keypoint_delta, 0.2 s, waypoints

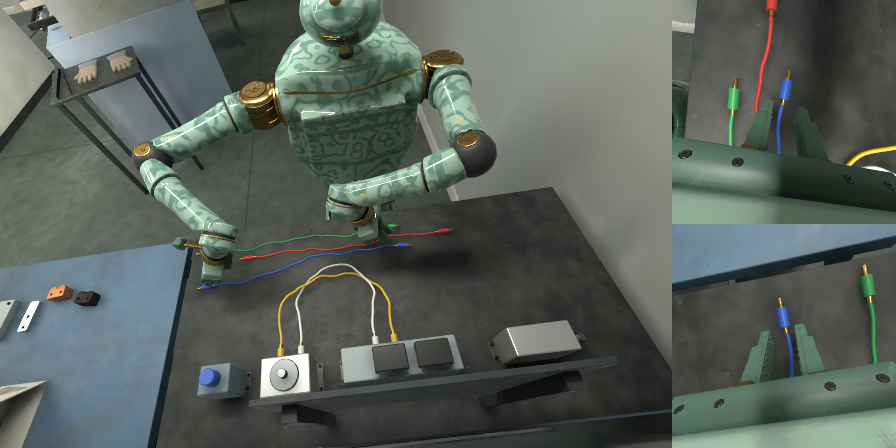R -452 748 352, -51 85 -9, -15 1 99, 26. L 57 747 448, 53 85 -2, -3 0 -100, 26. Base. Camera 809, -10 83 55, 99 12 0

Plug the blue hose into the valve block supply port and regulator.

R495506498501500500501500500 L505506500 B500500500
